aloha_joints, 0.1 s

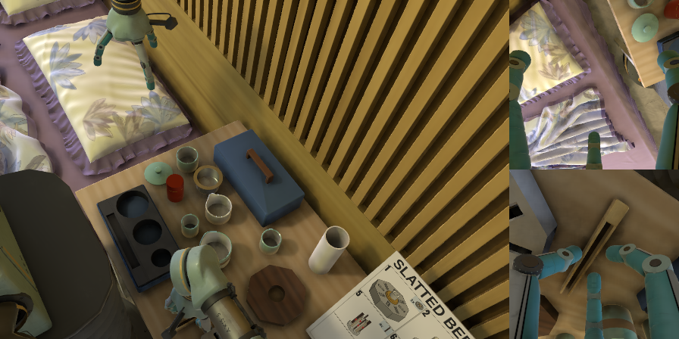R joints 63 41 -93 130 -153 106 150, 330 -159 788, 0 0 -100, 6 100 0, 33, tips 0 -25 147, 21 12 147, -21 12 147. L joints 97 61 -87 103 -127 122 -90, 469 359 1023, 0 0 -100, 0 -100 0, 142, tips 0 82 147, 71 -41 147, -71 -41 147. Torso joints 363. Camera 182 -389 1741, 41 40 -82, 81 -57 13
[1.700, 1.064, -1.510, 1.794, -2.210, 2.138, -1.570, 1.00, 0.000, 0.082, 0.147, 0.071, -0.041, 0.147, -0.071, -0.041, 0.147, 1.099, 0.723, -1.624, 2.273, -2.664, 1.851, 2.613, 0.23, 0.000, -0.025, 0.147, 0.021, 0.012, 0.147, -0.021, 0.012, 0.147, 0.363]

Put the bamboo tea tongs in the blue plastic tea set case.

[1.699, 1.064, -1.510, 1.794, -2.210, 2.137, -1.570, 1.00, 0.000, 0.082, 0.147, 0.071, -0.041, 0.147, -0.071, -0.041, 0.147, 1.083, 0.719, -1.641, 2.253, -2.679, 1.822, 2.620, 0.23, 0.000, -0.025, 0.147, 0.021, 0.012, 0.147, -0.021, 0.012, 0.147, 0.364]
